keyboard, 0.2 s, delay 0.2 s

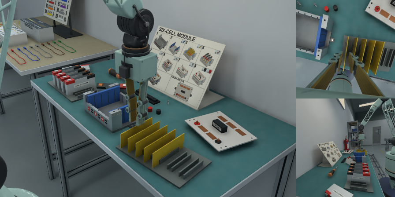R -39 565 940, 0 100 0, 72 0 -69, 24. Camera 668, 0 46 89, 100 0 0

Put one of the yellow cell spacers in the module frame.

> f13 s1
